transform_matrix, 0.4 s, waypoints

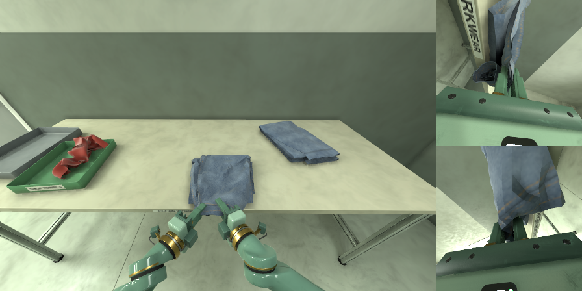R 459 -2 858, 86 47 -22, -25 0 -97, 15. L 439 55 864, 84 -53 -14, 17 0 99, 9. Base. Head 0 37. Camera 172 0 1339, 80 0 -60, 0 -100 0
right matrix: 0.455 -0.246 0.856 0.459 -0.883 0.002 0.470 -0.002 -0.117 -0.969 -0.216 0.858; gripper: 0.015
left matrix: 0.523 0.170 0.835 0.439 0.847 0.003 -0.531 0.055 -0.092 0.985 -0.142 0.864; gripper: 0.009
base: 0.000 0.000 0.000
head: 0.001 0.649

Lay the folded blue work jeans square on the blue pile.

right matrix: 0.456 -0.239 0.857 0.457 -0.883 0.002 0.470 -0.014 -0.114 -0.971 -0.210 0.859; gripper: 0.014
left matrix: 0.523 0.170 0.835 0.439 0.847 0.002 -0.531 0.056 -0.092 0.986 -0.142 0.864; gripper: 0.008
head: 0.000 0.651
